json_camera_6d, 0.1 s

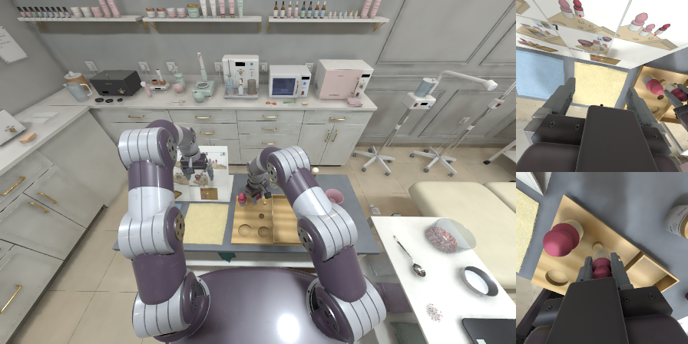R -6 129 853, 1 66 75, 72 -53 46, 33. L -263 21 785, 0 67 74, 100 0 0, 94. Base. Head 0 48. Camera 803, 0 -67 -75
{"right": {"position": [-0.006, 0.129, 0.853], "rotation": [-0.698, -0.534, 0.476, 0.716, -0.528, 0.457], "gripper": 0.033}, "left": {"position": [-0.263, 0.021, 0.785], "rotation": [0.002, -0.745, 0.667, 1.000, 0.001, -0.001], "gripper": 0.094}, "base": [0.000, 0.000, 0.000], "head": [0.001, 0.839]}

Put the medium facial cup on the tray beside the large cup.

{"right": {"position": [-0.016, 0.131, 0.859], "rotation": [-0.710, -0.531, 0.463, 0.704, -0.535, 0.467], "gripper": 0.023}, "left": {"position": [-0.263, 0.021, 0.785], "rotation": [0.002, -0.745, 0.667, 1.000, 0.002, 0.000], "gripper": 0.094}, "base": [0.000, 0.000, 0.000], "head": [0.001, 0.839]}
